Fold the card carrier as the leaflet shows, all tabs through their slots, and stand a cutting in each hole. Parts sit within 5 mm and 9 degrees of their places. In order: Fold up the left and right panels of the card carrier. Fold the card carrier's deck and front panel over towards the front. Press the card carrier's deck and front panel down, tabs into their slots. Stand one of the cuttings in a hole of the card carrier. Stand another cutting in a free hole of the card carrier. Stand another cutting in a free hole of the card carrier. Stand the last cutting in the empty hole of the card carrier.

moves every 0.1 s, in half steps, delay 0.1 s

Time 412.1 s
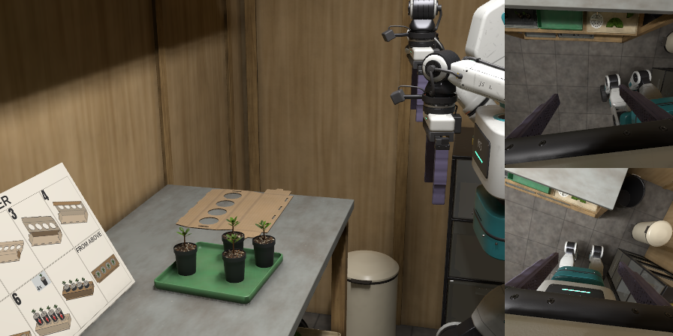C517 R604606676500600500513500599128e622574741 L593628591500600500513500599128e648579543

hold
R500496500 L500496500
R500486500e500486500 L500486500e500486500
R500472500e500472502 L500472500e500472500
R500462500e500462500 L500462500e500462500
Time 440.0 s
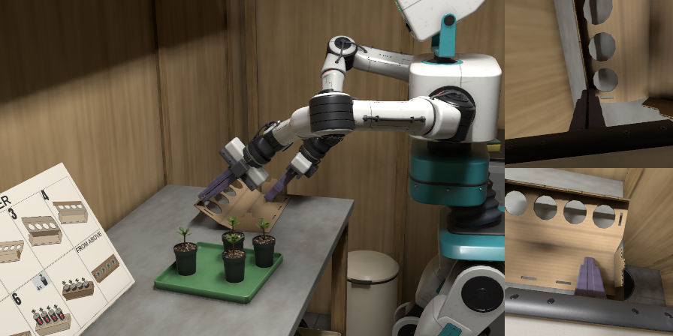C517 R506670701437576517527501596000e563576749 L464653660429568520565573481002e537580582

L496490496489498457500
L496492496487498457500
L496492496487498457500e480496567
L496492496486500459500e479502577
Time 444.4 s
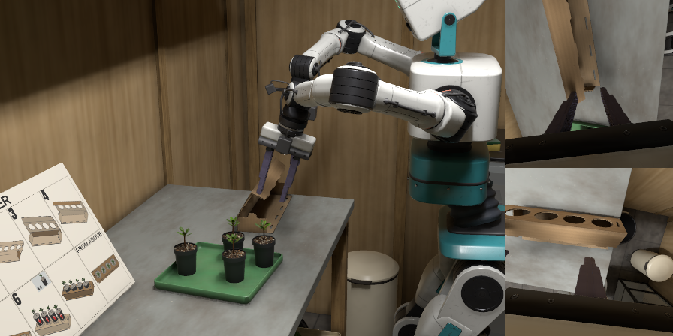C517 R524643696493600502526500596000e569566757 L508650647473596508593529475050e546568572

R457524513498500492500 L502516498
R480522507
hold
hold
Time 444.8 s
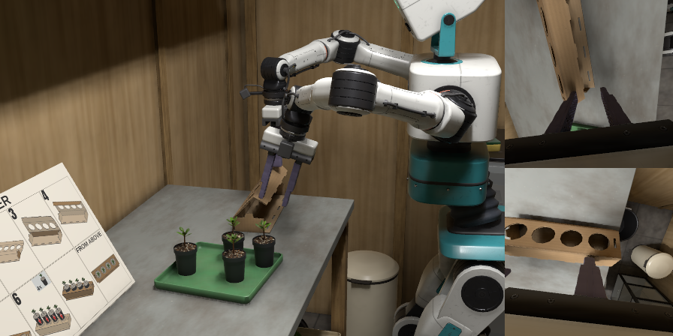C517 R514645699501600500526500596000e565572753 L509652647473596508593528475050e546569571

hold
R486502505500498502500
R477506509500496502500
R490516503500496500500
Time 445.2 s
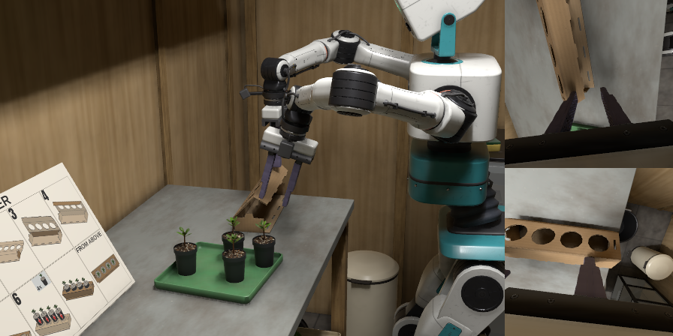C517 R512646699500600500526500597000e565572753 L509652647473596508593528475050e546569572

R506522498
R514524497
R514528497 L498504502498500496540
R514530499 L496500502497498490500
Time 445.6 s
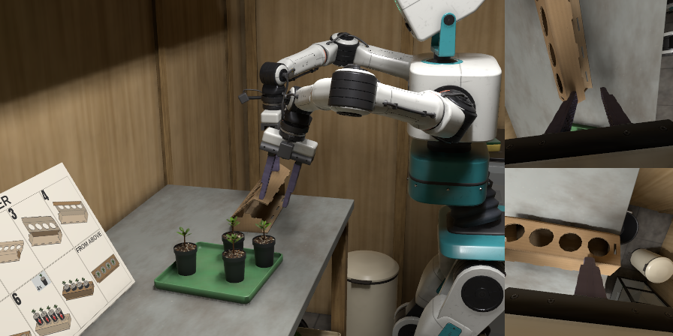C517 R512649699499600500524500597000e565574753 L509653647474596507593527475050e546569572

R510528499 L490496501495498482540
R504520500 L476496505494498474540
L459498508494498472540
L451502511495498478540
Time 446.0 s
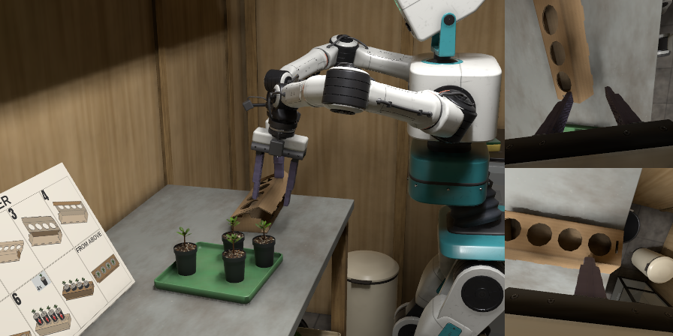C517 R515654698500600500524500597000e565576754 L507652647487599503596513475080e543569577

L455502511497498486530
L472502506498500494500
L490504503
L500520500e498502504
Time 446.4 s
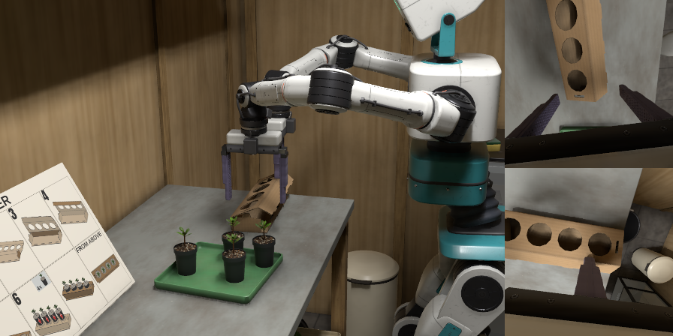C517 R515654698500600500524500597000e565576754 L498652650500600500597500476128e537571587

L502542498e496510502
L500558500500500500500e492522504
L498564502500500500490e490526507
L492546504502500504500
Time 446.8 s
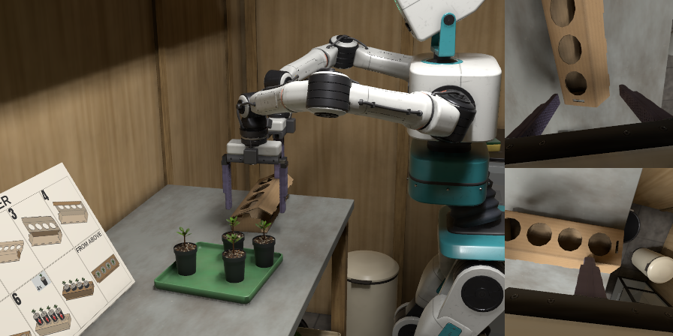C517 R515654698500600500524500597000e565576754 L498660650500600500597500476128e536573588

L486522503502500508478
L484510503
L484508505500500502460
L490504503500500500473
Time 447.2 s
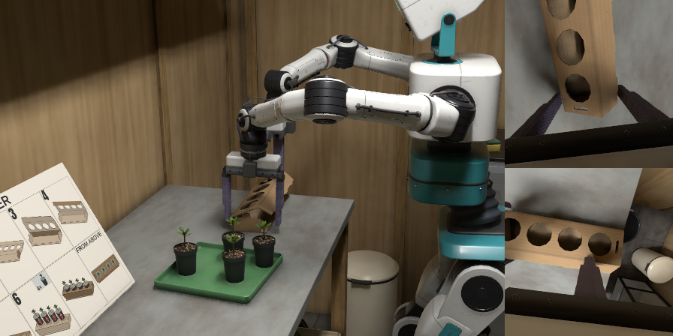C517 R515654698500600500524500597000e565576754 L496667650496600501597504476109e535576589

L498502502
hold
hold
R504514498 L502504500
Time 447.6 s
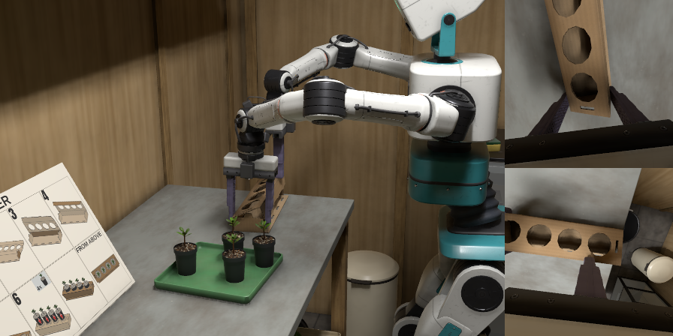C517 R515654699500600500524500597000e565576754 L494668650496600501597504476083e535577589

R506524498 L502506500
R506526498 L502508502500500498500
R502526498 L502508502
R502524498 L500506502
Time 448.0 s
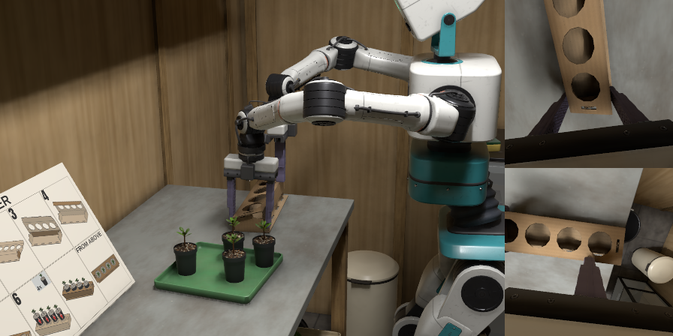C517 R516657699500600500524500597000e565577755 L494669651496600501597505476083e535577589

R500522498 L500506500
R500518498 L500506500
R498516498
R498512498 L502504500
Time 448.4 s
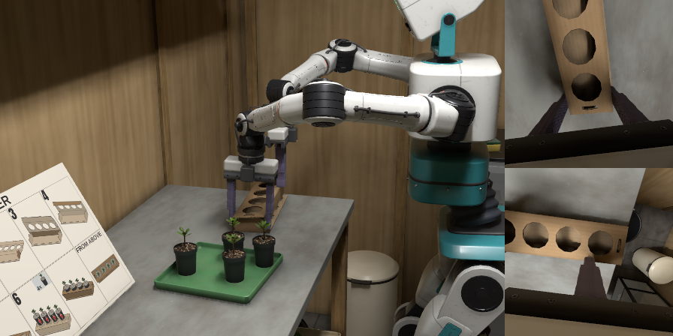C517 R516660698500600500524500597000e564579755 L494670651496600501597504476083e534578589

R498508500 L502502500498500496500
R498506500 L500502500
L500502498498502496500
L500502498498502496500
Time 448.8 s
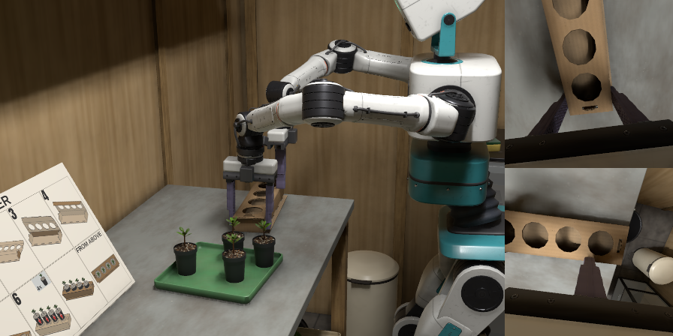C517 R516661698500600500524500597000e564579754 L494670651497600501597503476083e534578590

L502502498498500496500
R500506500 L502502498498500494500
R500508502
R500512502
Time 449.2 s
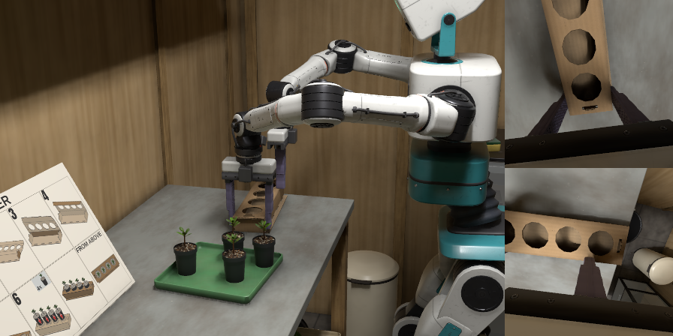C517 R516661698499600500524500597000e564579754 L494670651500600500597500476083e534579591

R502514502
hold
L500502500
hold
hold
L500502500498502498517
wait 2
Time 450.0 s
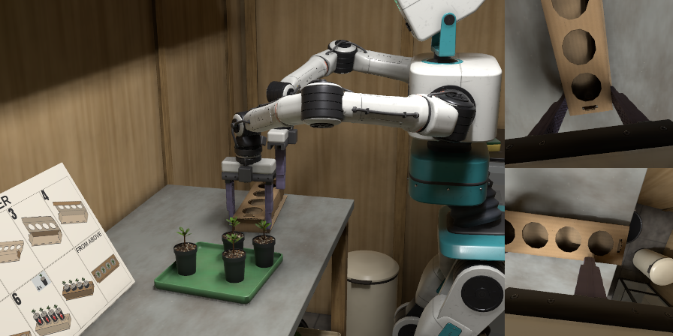C517 R516662698499600500524501597000e564579755 L495670651500600500597500476083e534579591

hold
hold
L498500500500500498500
R502500502 L498488500
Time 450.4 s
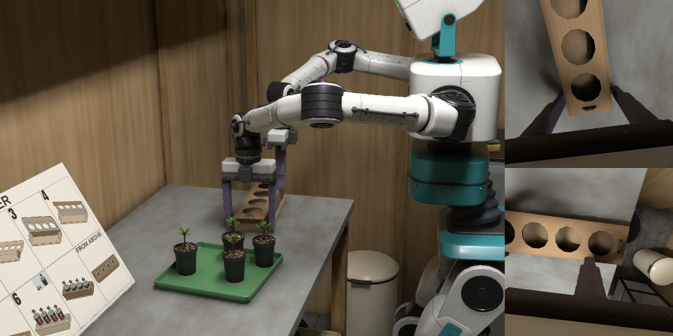C517 R516662698499600500524501597000e564580755 L495670651501600500597499476100e533579591

R502480502 L498468498
R504446502 L500440500e510468493
R506414502 L500410500500500502500e514454493
R527414510 L497396490500496502472e519452487
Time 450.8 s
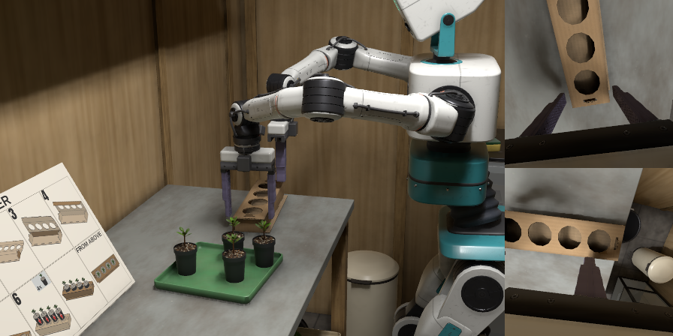C517 R517654699500600500524500597000e565577755 L495661651501600500597499476100e534576590

R563438520e531452544 L494400472500490502500
R592466528e540460561 L487428443500480500500
R608486533e544472567 L483468411500470500500
R612496533e546482567 L479496388500462500500
